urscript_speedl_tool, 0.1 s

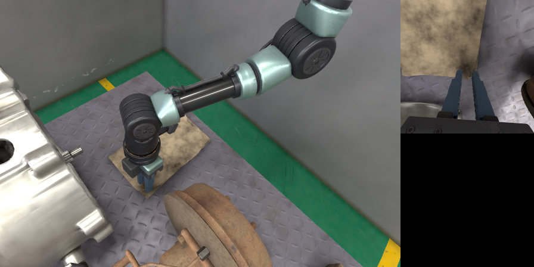R -52 564 202, 0 99 -10, 72 -7 -69, 18. Camera 600, 13 84 53, 99 -15 0

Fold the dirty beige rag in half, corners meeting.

speedl(in_tool([0.002, -0.002, -0.120, 0.00, 0.00, 0.00]), a=5)
rq_move(198)
